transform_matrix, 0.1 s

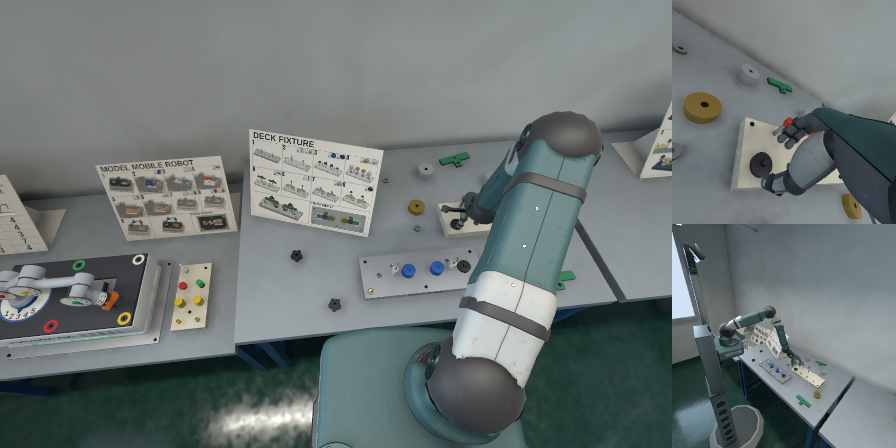R 587 -215 87, 2 -1 -100, 92 -40 2, 52, tips 15 13 124, 24 80 125, 7 80 125. Base. Head 2 58. Camera 9 175 947, 53 2 -85, 3 -100 0
matrix: 0.401 0.916 0.018 0.587 0.916 -0.401 -0.010 -0.215 -0.002 0.021 -1.000 0.087; gripper: 0.052; thumb: 0.015 0.013 0.124; index: 0.024 0.080 0.125; middle: 0.007 0.080 0.125
base: 0.000 0.000 0.000
head: 0.032 1.013

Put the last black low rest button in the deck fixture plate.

matrix: 0.397 0.917 0.017 0.590 0.918 -0.397 -0.010 -0.214 -0.003 0.019 -1.000 0.084
head: 0.032 1.011
